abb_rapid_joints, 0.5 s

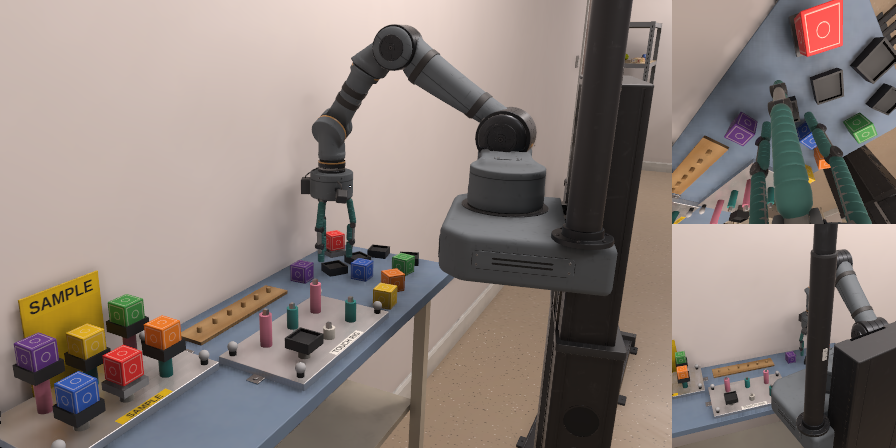R joints 86 -78 47 101 -9 37 -3, 456 -213 46, 0 0 -100, -27 -96 -1, 70. Torso joints 795. Base. Camera 46 1133 543, 27 -92 -29, -96 -28 0
MoveAbsJ [86.3,-77.7,47.5,100.5,-8.9,36.8,-2.6], vmax, fine, tool0;
g_MoveTo 70.2;
Set_torso [794.9];
Set_base [0.0,0.0,0.0];

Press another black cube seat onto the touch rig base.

MoveAbsJ [86.0,-77.9,51.9,100.0,-8.6,32.5,-0.2], vmax, fine, tool0;
g_MoveTo 63.2;
Set_base [0.0,0.1,0.0];
